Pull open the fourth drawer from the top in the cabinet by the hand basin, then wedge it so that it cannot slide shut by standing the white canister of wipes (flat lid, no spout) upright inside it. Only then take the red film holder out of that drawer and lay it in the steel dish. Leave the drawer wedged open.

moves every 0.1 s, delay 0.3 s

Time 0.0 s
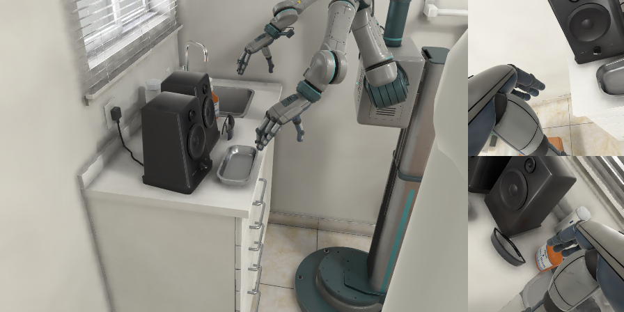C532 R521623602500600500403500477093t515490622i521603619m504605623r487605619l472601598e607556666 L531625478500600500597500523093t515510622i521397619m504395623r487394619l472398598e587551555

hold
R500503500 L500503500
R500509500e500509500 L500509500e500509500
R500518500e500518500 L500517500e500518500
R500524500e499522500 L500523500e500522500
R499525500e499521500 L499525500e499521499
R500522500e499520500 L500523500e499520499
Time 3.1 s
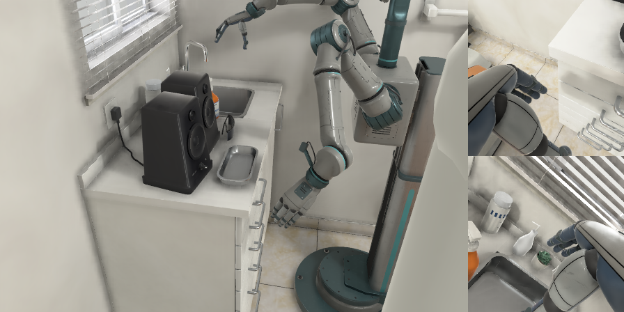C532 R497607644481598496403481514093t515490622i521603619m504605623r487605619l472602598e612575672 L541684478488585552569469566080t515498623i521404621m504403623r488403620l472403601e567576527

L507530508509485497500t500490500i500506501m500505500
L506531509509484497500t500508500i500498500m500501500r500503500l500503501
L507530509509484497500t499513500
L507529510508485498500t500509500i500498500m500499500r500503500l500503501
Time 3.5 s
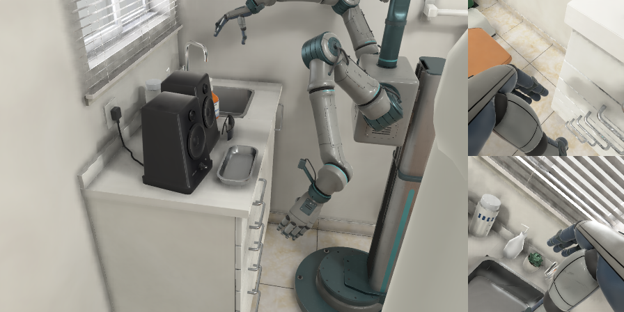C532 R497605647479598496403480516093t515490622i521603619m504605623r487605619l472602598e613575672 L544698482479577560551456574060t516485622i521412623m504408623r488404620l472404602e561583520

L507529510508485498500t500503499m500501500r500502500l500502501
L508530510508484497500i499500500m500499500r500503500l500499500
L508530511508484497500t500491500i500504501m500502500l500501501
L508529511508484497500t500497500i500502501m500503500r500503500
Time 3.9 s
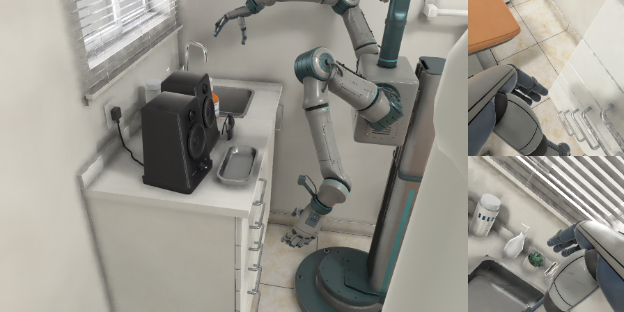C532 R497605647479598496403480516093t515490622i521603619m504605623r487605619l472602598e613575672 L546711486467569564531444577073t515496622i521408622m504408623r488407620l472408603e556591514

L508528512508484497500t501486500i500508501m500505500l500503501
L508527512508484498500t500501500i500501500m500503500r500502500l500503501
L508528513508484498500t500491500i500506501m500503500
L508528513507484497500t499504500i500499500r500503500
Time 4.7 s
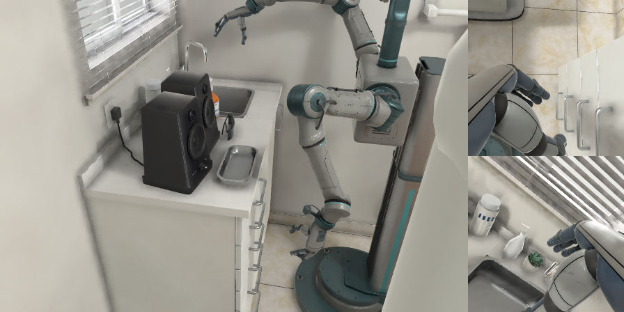C532 R497605647479598496403480516093t515490622i521603619m504605623r487605619l472602598e613575672 L552736497441558557489425565057t515487622i521416623m504414623r488413620l472411604e552611500

L507527514507483497500t500492499i500504500m500503500
L506526514507484498500t500504500i500501500m500501500r500503500l500503501
L505526514507484498500t500494499i500504500m500504500e502528493
L504526514507484497500t500503500i500501500m500502500r500503500l500503501e503526496
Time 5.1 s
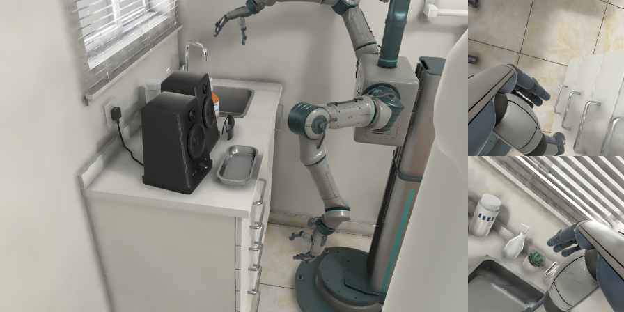C532 R497605646479598496403480516093t515490622i521603619m504605623r487605619l472602598e613575672 L555748502430554547472419551052t515484622i521418623m504417623r488415620l472414605e553623494

L502525514507484497500t501490499i500505500m500504500e503524497
L499526515507483498500t500502501i500501500m500501500r500503500l500503501e504526498
L495527516508484499500t500492499i500506500m500503500e503526501
L490526516507485499500t499504501i501500500m500501500r500503500l500502500
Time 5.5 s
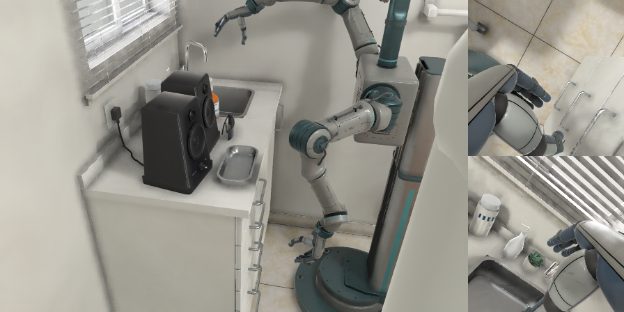C532 R497605646479598496403479516093t515490622i521603619m504605623r487605619l472602598e613575672 L556759508421552533458415533046t515482621i521421623m504420623r488418620l472417606e554635491

L488521513505488499500t500498500i500503500m500502500l500501500
L489516510504491499500t500505501i500498500m499500500
L493508505503496500500t500503500l500501500
L498502501501499500500l500500501
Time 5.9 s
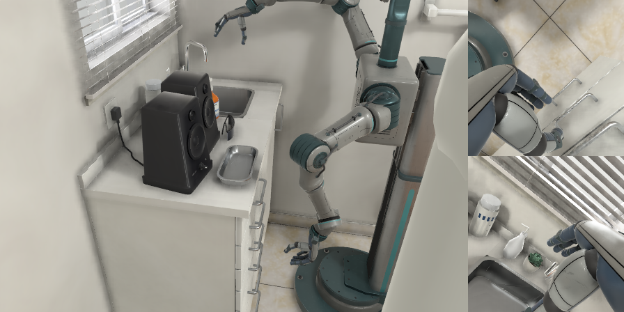C532 R497605646479598496403480516093t515490622i521603619m504605623r487605619l472602598e613575672 L552770514415550520452413514041t515480622i521424623m504423623r488421620l473420607e555646493

L500500500
Lm501500500
L498500500t500499500i500501500m501501500r499502500l500501500
L489502501500500501500
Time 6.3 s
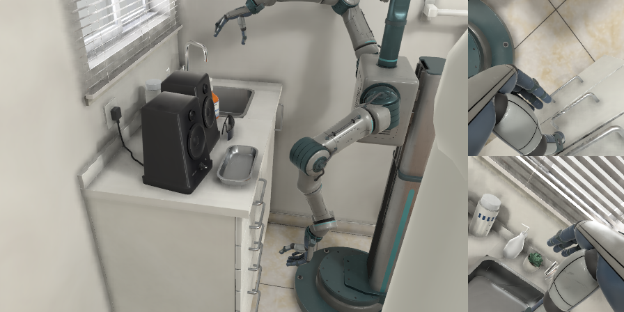C532 R497605646479598496403480516093t515490622i521603619m504605623r487605619l472602598e613575672 L551773515415549517452413510045t515482622i521423623m503423623r488421620l473420607e556648493

L478503503500500502500i500503500m499500500r500503500l500503500
L469505505501500503500t501492499i500507500m500502500
L466506506501500503500t500497500i500502500m500503500r500502500l500502501
L470505505500500502500t501489498i500506499m500504499
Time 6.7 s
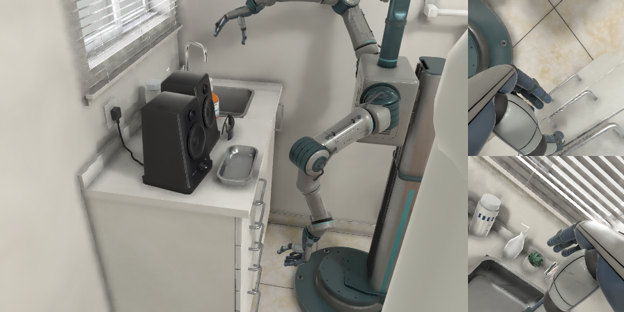C532 R497605646479598496403480516093t515490622i521603619m504605623r487605619l472602598e613575672 L546773516414548517453412510043t515482622i521424623m504423623r487423620l473422607e555648494

L477504504500500501500t499502500i500499500m500499500r500502500l500501501
L481505504t499502500m500501500
L483507503500500501500t499503501i500498500m500499500l500501500
L484507503t500501501m500502500l500501500e497505509
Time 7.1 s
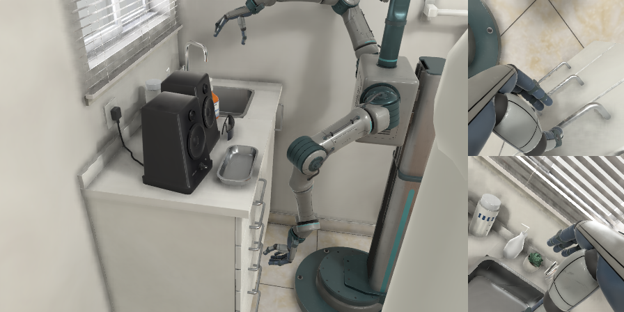C532 R497605647479598496403480516093t515490622i521603619m504605623r487605619l472602598e613575672 L532775518412545518456411509031t516474621i521430623m504426622r487426620l473424607e554649497

L487506502e497504508
L492504501e499502504
Le500501501
hold
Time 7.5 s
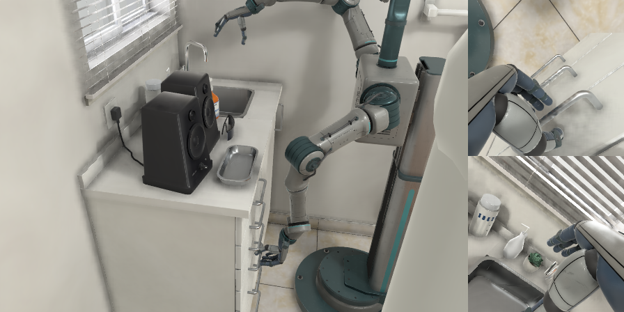C532 R497605647479598496403480516093t515490622i521603619m504605623r487605619l472602598e613575672 L525778520412544518457410509035t515478622i521428623m504427623r488427620l473425607e553651500

Lt500495500i500504500m500504500r500505500l500508500
hold
L499500500t500495500m500504500r500506500l500507500
Lt500495500i500504500m500504500r500506500l500505500
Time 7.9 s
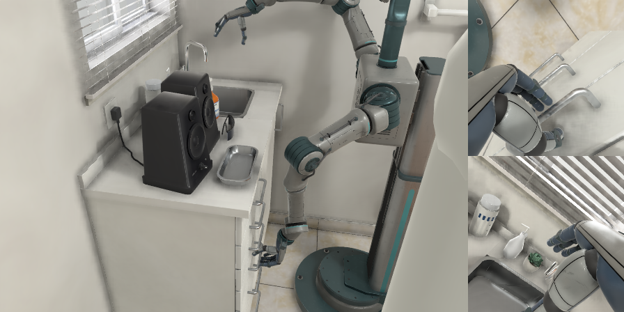C532 R497605646479598496403480516093t515490622i521603619m504605623r487605619l472602598e613575672 L525779520412544518457410509033t515477622i521429623m504428623r488428620l473427608e553652500

Lt500495500i500504500m500504500r500506500l500505500
Lt500495500i500504500m500504500r500506500
Lt500495500i500504500m500504501r500506500l500504500
Lt500495500i500504500m500504501r500506500
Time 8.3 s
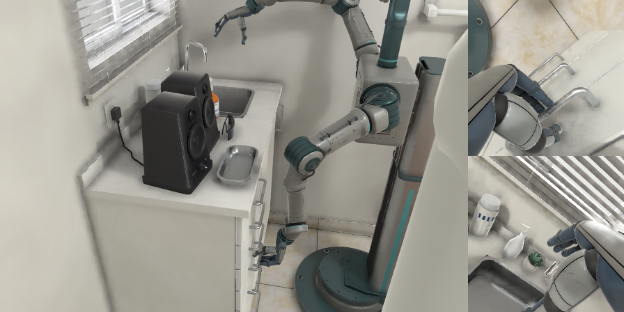C532 R497605646479598496403480516093t515490622i521603619m504605623r487605619l472602598e613575672 L525779520412544518457410509021t515470622i521434623m504434623r488436620l473436608e553652500

Lt500495500i500504499m500505500r500506500l500503500
Lt500496499i500504499m500506499r500506500l500504500
Lt500495500m500506500r500505500
Lt500496500i500500501m500505500r500501500l500504500
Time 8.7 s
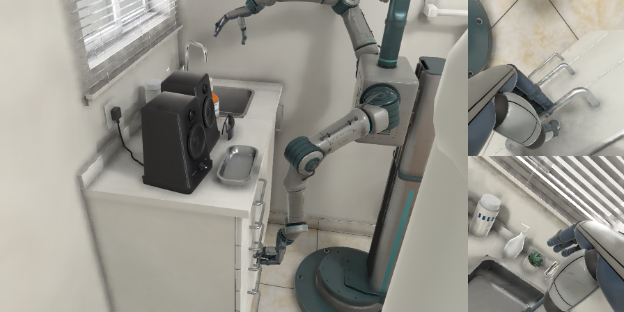C532 R497605647479598496403480516093t515490622i521603619m504605623r487605619l472602598e613575672 L525779520412544518457410509010t515464622i521439622m504439623r488443620l473440608e553652500

Lt500496500m500505500r500500499l500504499
Lt500495500m500505500
Lt499500500i500503500m500503500l500499500
Li500504499m500501500l500497501
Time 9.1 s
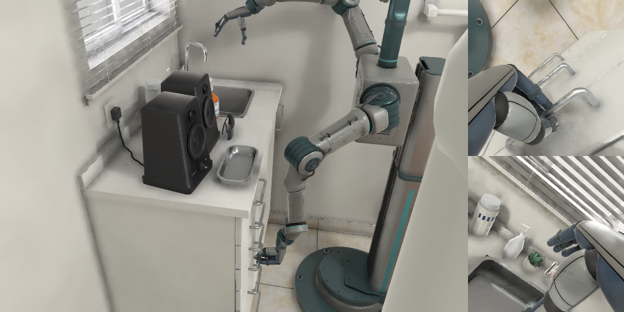C532 R497605646479598496403480516093t515490622i521603619m504605623r487605619l472602598e613575672 L525779520412544518457410509002t515460622i521440622m504446623r487445620l473444607e553652501

Lt500501499i500505499l500497501
Li500504499
Lt501491497i500502500m500504499l500501500
Lt503475488i499511497m501508496r501503499l500503500
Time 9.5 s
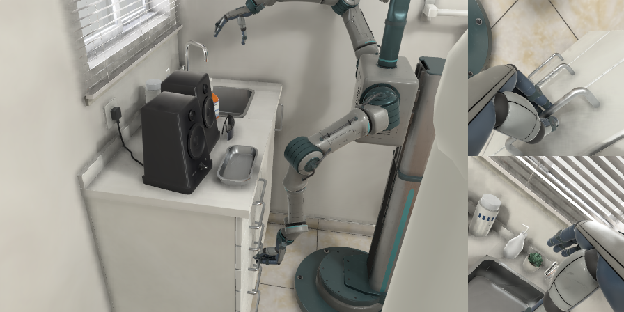C532 R497605647479598496403480516093t515490622i521603619m504605623r487605619l472602598e613575672 L525779520412544518457410509000t515460622i521444621m504447624r487445620l472441608e553652501

Lt506462476i499520492m501513493r501506498l500503499
L503499500t507460471i499523489m501514491r501507497l500503499
L513499498500500498500t507461472m500514492l501502500
L525499496500500497500i500523489l501499500
L537498493500500495500i500522490l501500500
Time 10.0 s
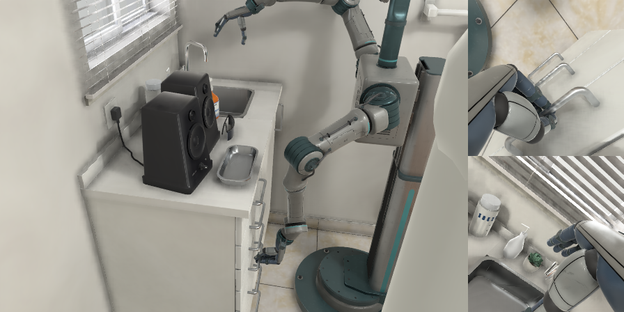C532 R496605647479598496403480516093t515490622i521603619m504605623r487605619l472602598e613575672 L524779520412544518457410509000t515456621i519445621m505449623r488446619l472443607e553652501

L543498492499500494500m500513493l501503499
L543498492499500494500e502498495
L544498492499500494500t507463473i499523489l500502500
L543497492499500494500l501500500
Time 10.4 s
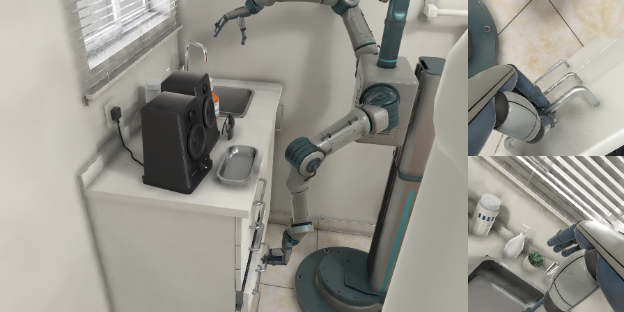C532 R496605646479598496403480516093t515490622i521603619m504605623r487605619l472602598e613575672 L535779518414549518452413510000t515455620i521445621m505449623r488446619l473441608e554651498

L543497492500500494500
L544497492500500494500t506464474l500504499
L544497492499500494500
L544497492499500494500e505505495
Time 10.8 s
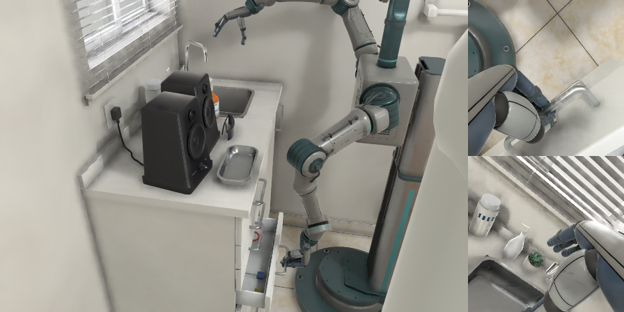C532 R496605646479598496403480516093t515490622i521603619m504605623r487605619l472602598e613575672 L553779514419556517445417512000t516455620i521445621m505449623r488446619l473441608e556651495

L544497492499499494500l501502500e505506496
L544497492500499494500e507506494
L545497491500500494500
L544497492499500494500t506464475l501504499
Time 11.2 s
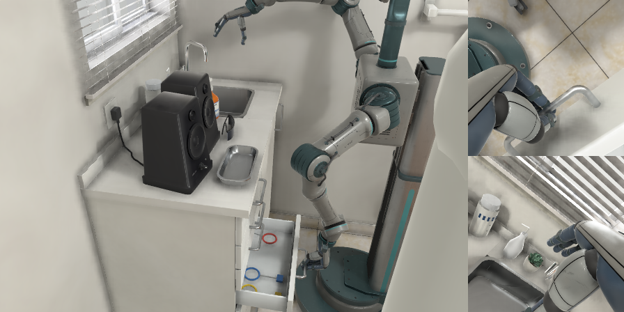C532 R496605646479598496403480516093t515490622i521603619m504605623r487605619l472602598e613575672 L571779511423562516439422513000t515455620i521445621m505449623r488446619l472442607e558654493

L542497492499500493500
L535497493500500494500
L527496495500500496500t504472483i499518492m500511494r501505498l500502500
L516496497t501490495i500506498m500504498r500502499l500501500
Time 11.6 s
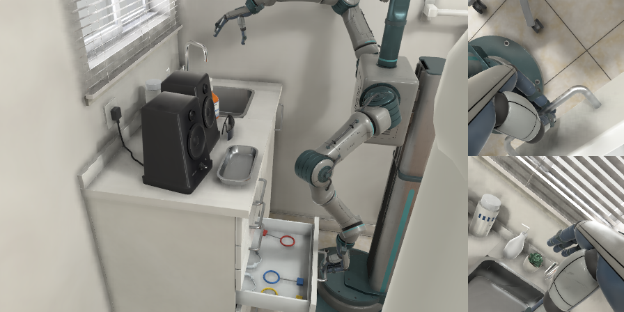C532 R496605646479598496403480516093t515490622i521603619m504605623r487605619l472602598e613575672 L589779507429568514433427514000t516454620i521445621m505449623r488446619l473442608e561658491

Lt500501500i501499500m500499500r500499500l500499500
Lt500503500i501498501m500497500r500497500l499496500
Lt500505500i500497501m501496499r500495500l500495500
Lt500514501i500490501m500489500r500490499l501493500
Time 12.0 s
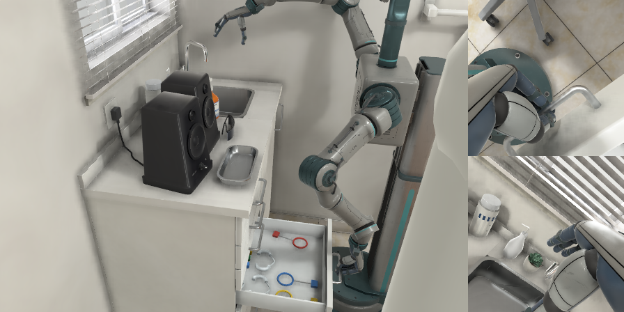C532 R496605646479598496403480516093t515490622i521603619m504605623r487605619l472602598e613575672 L598779505431571514430430515000t515455620i520443621m505448623r487444619l473441608e563660490

L500500500500500499500t500515501i500489500m500487499r500490500l500495500
Lt500510501i500493500m499491499r500495500l499496500
L499500500t500503500i500502499m499498499r500500501l499497500
Lt500499500i500504499m499502500r500502500l499498500
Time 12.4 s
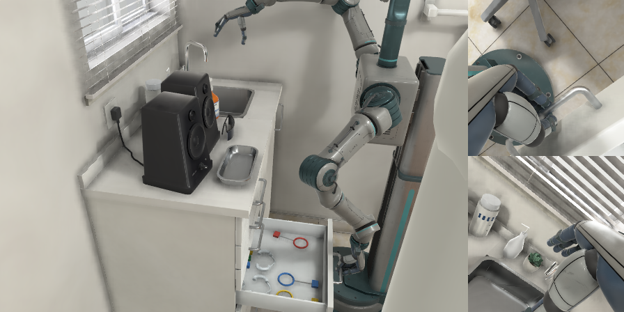C532 R497605647479598496403480516093t515490622i521603619m504605623r487605619l472602598e613575672 L598778505432572514430431515012t515464621i521435623m505439624r487436619l473434608e563660490

Li500503500
hold
hold
hold
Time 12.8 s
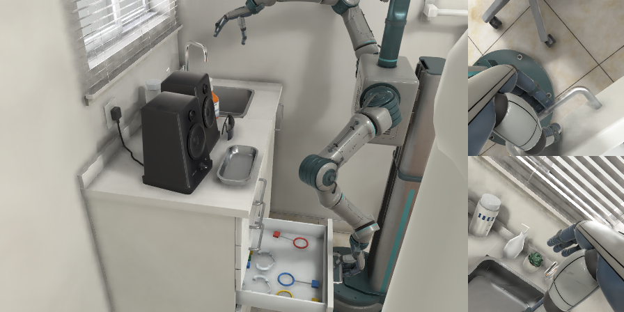C532 R497605647479598496403480516093t515490622i521603619m504605623r487605619l472602598e613575673 L598778505432572514429431515021t515470621i521434623m504434623r487434620l472431608e563660490

L505492502496495498500
L510483505492490495500e488494511
L510474511489486493500e483490517
L505468517487483492500t500505501i500495500m500495500r500495500l501497500e480484520
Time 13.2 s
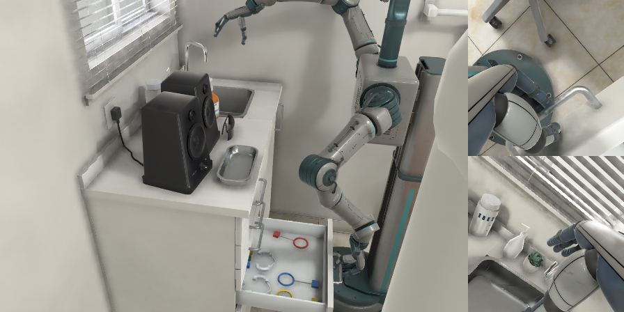C532 R497605646479598496403480516093t515490622i521603619m504605623r487605619l472602598e613575673 L599777505433573510428432514020t515470621i521435623m504435623r487435619l472431608e562659490

L494462527486481492500
L482458536487481493500t500506500i500494500m500494500r500494500l501496500
L474458540490482494500t500509500i500492500m500492500r500492500l500493499
L470460539493484496500t500505500i500496500m500496500r500496500l500496500
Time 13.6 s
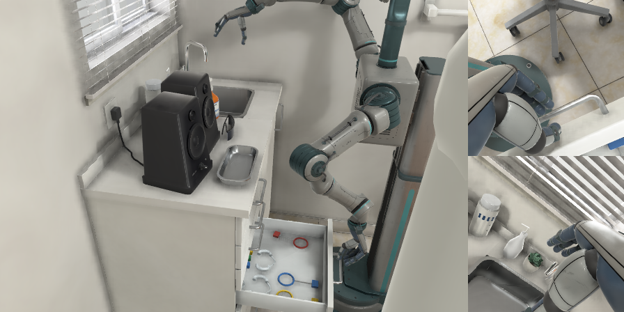C532 R497605646479598496403480516093t515490622i521603619m504605623r487605619l472602598e613575672 L601764512442580481418443507027t515473622i521431623m504431623r487431619l473428608e554652499

L466460539495486498500t500511500i500489500m500489500r500489500l500491498
L466461537497487498500t500504500i500496500m500496500r500496500l500496499
L466459536499488499500t500513500i500487500m500487500r500487500l500491498
L467458534500489500500t500507500i500494500m500494500r500494500
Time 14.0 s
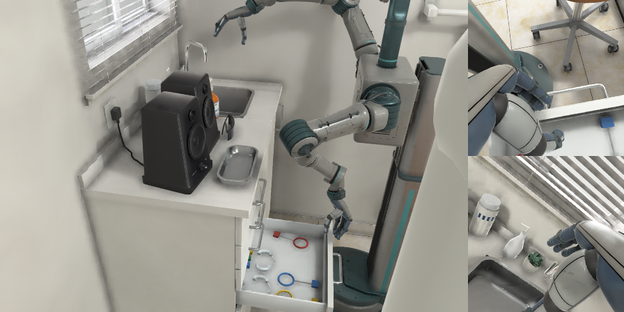C532 R497605647479598496403480516093t515490622i521603619m504605623r487605619l472602598e613575672 L589746528455580459415448493042t515481622i521424623m504424623r487423620l473422607e548635504

L468456533502489501500t500514500i500487499m500487500r500487500l499489496
L469453532504489502500t500505500i500496500m500495500r500495500l499494498
L471453528505490503500t500513500i500488498m500487500r500488500l500492497
L470451527506491504500t500504499i500496499m500496499r500496500l500496498
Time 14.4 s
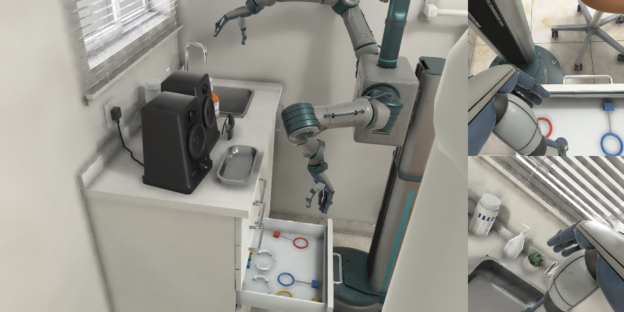C532 R497605647479598496403480516093t515490622i521603619m504605623r487605619l472602598e613575672 L575727543464580453417449478066t515493622i521412623m504412623r487412620l473412605e549621502

L472451526507492505500t500511499i500490497m500490499r500492500l500492496
L473450525508492506500t500506500i500495499m500495500r500494499
L473450524508492506500t500507500i500494498m500493500r500495500l500495497
L472449523509492507500
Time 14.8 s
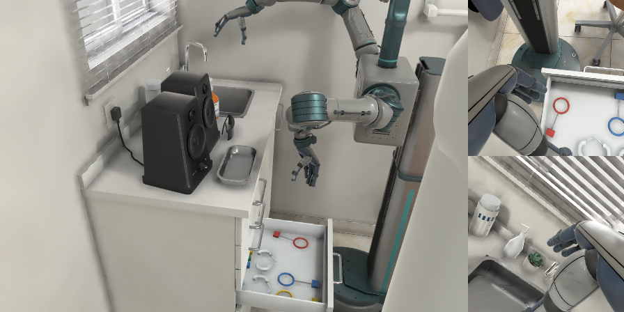C532 R497605647479598496403480516093t515490622i521603619m504605623r487605619l472602598e613575672 L564705555466583456423448462085t515503622i521403621m504402623r487402620l472404601e554611496

L471448523510492508500t500502500r500499500
L471449522511492508500r500497500l500500501
L471449522511492509500l500501501
L470450522511493509500l500500501
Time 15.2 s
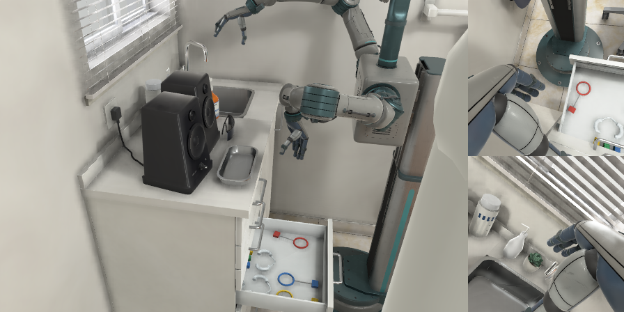C532 R497605647479598496403480516093t515490622i521603619m504605623r487605619l472602598e613575672 L552683566462585463434447447093t515509622i521397619m504395623r487397620l472399598e559604492

L469452521511493509500l500499500
L466453521512492510500
L463455522512492511500
L462459521511492511500
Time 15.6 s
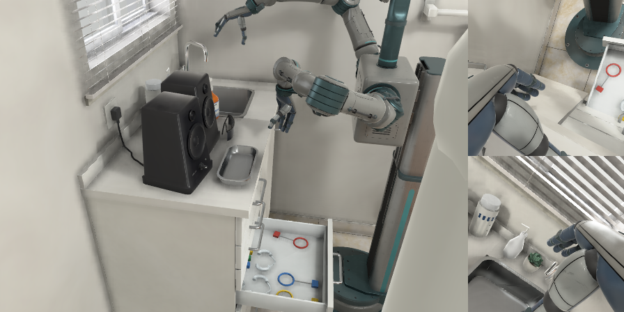C532 R497605647479598496403480516093t515490622i521603619m504605623r487605619l472602598e613575672 L539662576455585473447450431093t515510622i521397619m504395623r487394620l472399599e562599491

L459460521511492511500
L457462521511492511500
L456465520511492511500
L454467520511492511500
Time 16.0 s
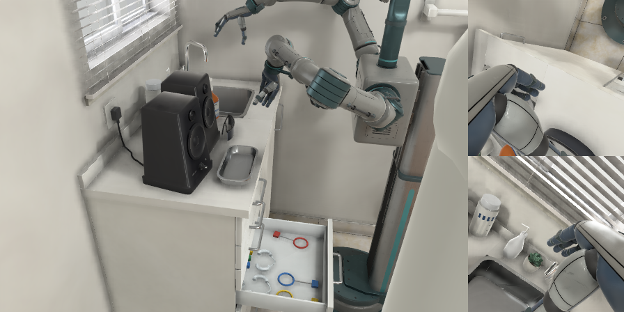C532 R497605646479598496403480516093t515490622i521603619m504605623r487605619l472602598e613575672 L522642586444581482465457417093t515510622i521397619m504395623r487394620l472399598e562595495

L451469520511492512500
L451472519510492512500
L447475518510491513500
L445479517510491513500
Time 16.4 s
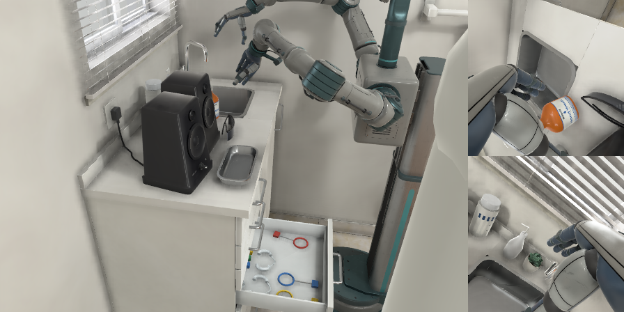C532 R497605646479598496403480516093t515490622i521603619m504605623r487605619l472602598e613575672 L501627595434574487482467407093t515510622i521397619m504395623r487394620l472399598e560593502

L444485514508491512500
L442490511508491513500
L440496508507491513500
L440501504506491513500
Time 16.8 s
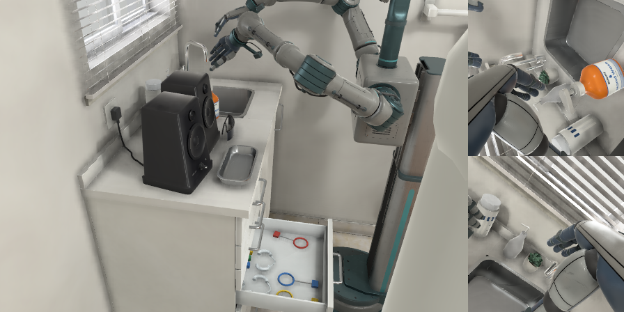C532 R497605646479598496403480516093t515490622i521603619m504605623r487605619l472602598e613575672 L477617603424564486500479402093t515510622i521397619m504395623r487394620l472399598e555593513

L442507501506492512500
L448511499505493511500
L457514497504494510500
L465515496503496508500
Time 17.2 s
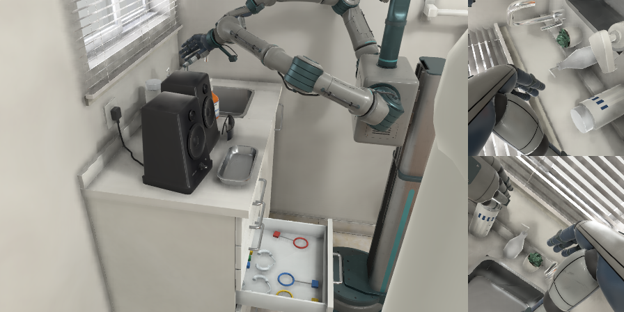C532 R497605647479598496403480516093t515490622i521603619m504605623r487605619l472602598e613575672 L451616605416551481516491402093t515510622i521397619m504395623r487394620l472399598e550600526

L472514497502497506500
L478513498501497505500
L487509499
L496503500500500502500
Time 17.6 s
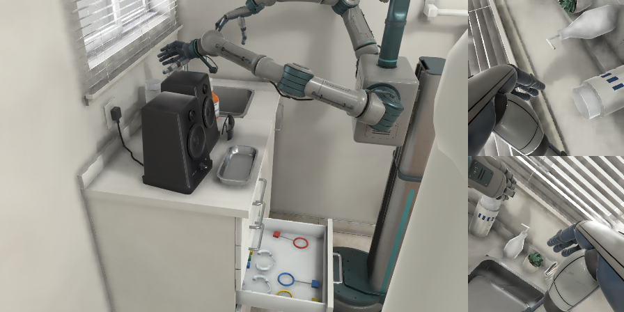C532 R496605646479598496403480516093t515490622i521603619m504605623r487605619l472602598e613575672 L435621604413543478524498403093t515510622i521397619m504395623r487394620l472399598e547608536

hold
hold
L496512501
L491523503
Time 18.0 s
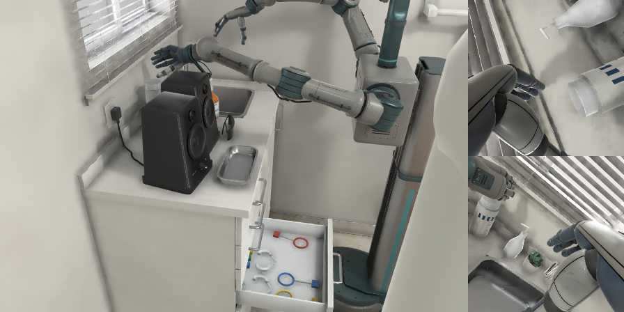C532 R497605647479598496403480516093t515490622i521603619m504605623r487605619l472602598e613575672 L432623604412540477525500403093t515510622i521397619m504395623r487394620l472399598e547611539

L489527504500500499500
L490525503
L493522502
L495518502
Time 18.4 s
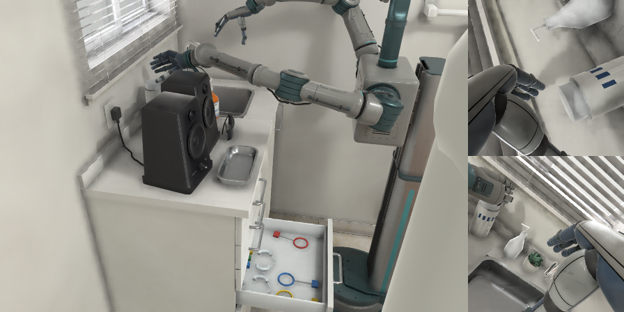C532 R496605647479598496403480516093t515490622i521603619m504605623r487605619l472602598e613575672 L429631604412541477525499403093t515510622i521397619m504395623r487394620l472399598e546615543

L496516502
L497518502
L497517501
L497515501
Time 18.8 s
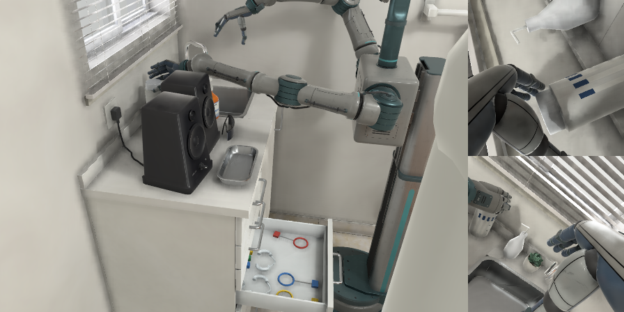C532 R497605646479598496403480516093t515490622i521603619m504605623r487605619l472602598e613575672 L426640605412541477525499403093t515510622i521397619m504395623r487394620l472399598e546621548

L498508500
hold
L499500499500499500500
Lt500494500i500505502m500506500r500506500l500504502
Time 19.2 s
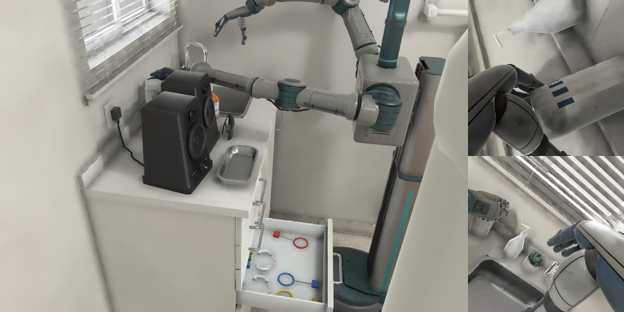C532 R496605647479598496403480516093t515490622i521603619m504605623r487605619l472602598e613575672 L425646606412541477525499403093t515510622i521397619m504395623r487394620l472399598e547625552

Lt500488500i500511503m500512500r500504500l500508504
Lt500489500i500511503m500512500r500499499
Lt500489500i500510502m500512500l500505503
Lt500489500i500497499m500512500r500497500l500506502
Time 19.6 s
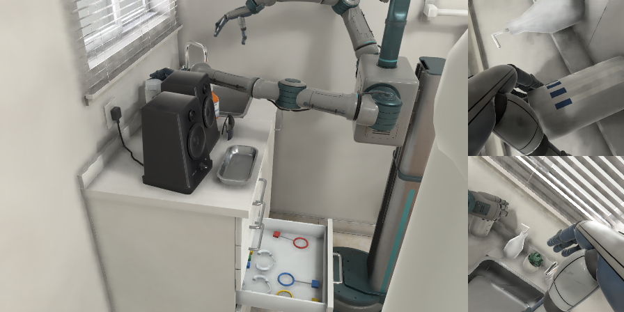C532 R497605647479598496403480516093t515490622i521603619m504605623r487605619l472602598e613575672 L425646606412541476526499403088t515504622i521402621m504401623r487398620l472402600e547625553

Lt500490500m500512500l500507503
Lt500492500m500504500l500507503
Lt500496500i500514502r500501500l500507502
Lt501478497i499526502m501507499r500504501
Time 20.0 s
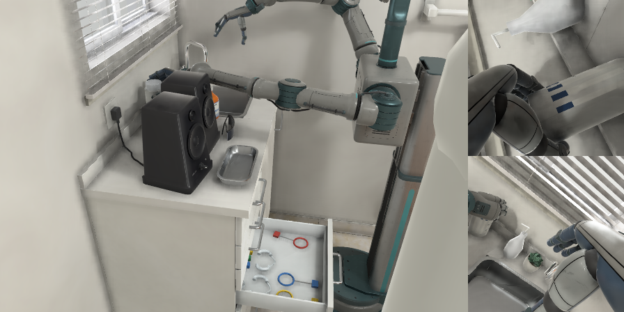C532 R497605647479598496403480516093t515490622i521603619m504605623r487605619l472602598e613575672 L425646606412541476526499403068t515492622i521404621m504414623r487394619l472411604e547625553

Lt503461490i499533500m501514498r501506502
Lt504455487i499528499m501515497r501506502l500498500
Lt504455486i499529498m500516497
Li499530498l501499500
